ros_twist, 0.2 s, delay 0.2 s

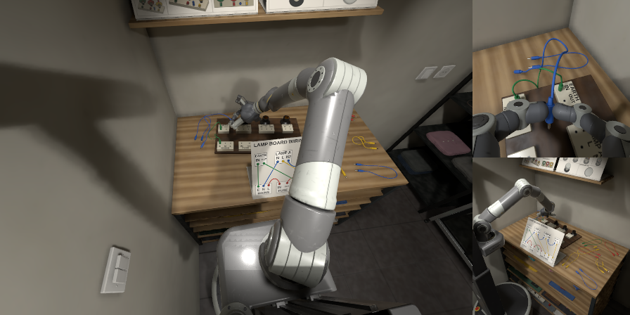R 746 48 162, 35 65 -67, 88 -47 0, 4, tips 0 -16 158, 30 126 155, 0 12 160, -30 126 156. Base. Head -9 55. Camera 11 145 875, 56 -9 -82, -16 -99 0

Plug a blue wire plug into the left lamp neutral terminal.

twist: {linear: {x: 0.105, y: -0.036, z: -0.140}, angular: {x: 0.16, y: -0.12, z: -0.46}}
gripper: {position: 0.000}
thumb: {thumb_x: 0.000, thumb_y: 0.000, thumb_z: 0.000}
index: {index_x: 0.000, index_y: 0.000, index_z: 0.000}
middle: {middle_x: 0.000, middle_y: 0.000, middle_z: 0.000}
ring: {ring_x: 0.000, ring_y: 0.000, ring_z: 0.000}
cmd_vel: {linear: {x: 0.000, y: 0.000}, angular: {z: 0.00}}
head: {pan: 0.00, tilt: 0.00}
